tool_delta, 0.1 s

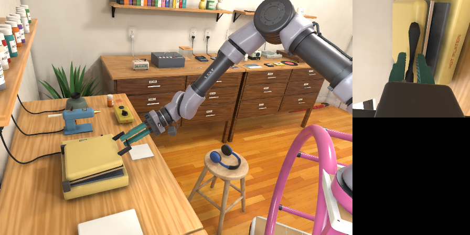R -132 488 690, -81 46 -36, 42 89 19, 16. Camera 618, 4 48 87, 100 -9 0

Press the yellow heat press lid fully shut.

R500505502501500500492
